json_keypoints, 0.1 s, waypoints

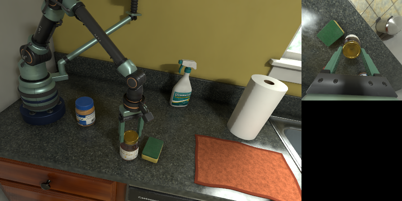R 396 211 100, 0 0 -100, -13 -99 0, 58. Camera 764 -53 583, -61 55 -57, 60 79 13
{"arm": {"points": [396.5, 211.2, 220.2, 401.3, 249.5, 100.1, 391.3, 172.6, 100.2]}}

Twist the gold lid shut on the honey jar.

{"arm": {"points": [395.1, 210.7, 218.4, 409.6, 241.1, 98.4, 380.3, 180.2, 98.4]}}
